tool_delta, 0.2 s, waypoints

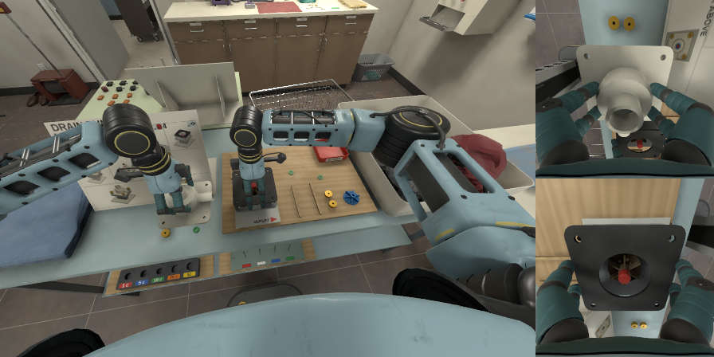R -42 464 305, 0 100 0, 15 0 -99, 112, tips 19 -71 128, 19 72 127, -19 72 127, -19 -72 127. L -225 415 233, 0 100 0, -15 0 99, 60, tips 18 38 125, 19 -38 126, -19 -38 124, -19 38 124. Base. Head -9 54. Camera 585, 0 82 58, 100 0 0

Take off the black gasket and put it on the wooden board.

R501501492500500500500t500512505i500486505m500481507r500514505 L500500500500500500485t500483497i501529492m501530490r501471490
